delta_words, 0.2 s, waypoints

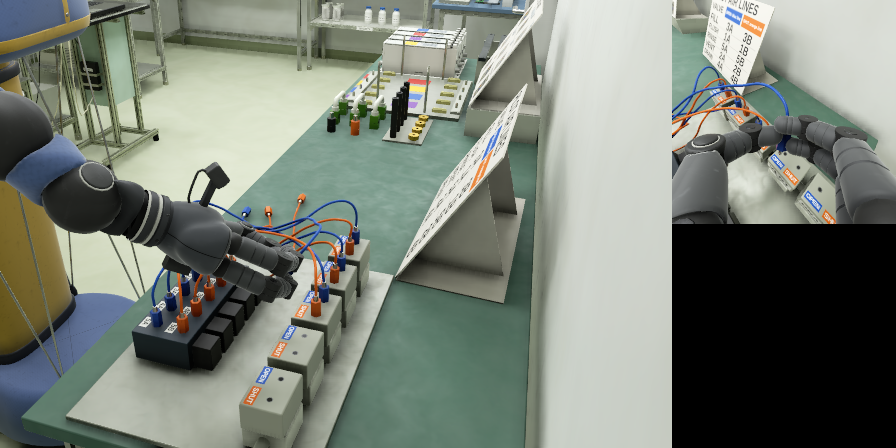R -50 428 646, 78 53 33, 43 -7 -90, 0, tips 0 -13 159, 15 -2 157, -15 13 162. Camera 622, 1 49 87, 100 -2 0

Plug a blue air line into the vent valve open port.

R right 5 down 16 near 9 tipaway 7 cw 2 tipright 9t500517488i500493495m500482490
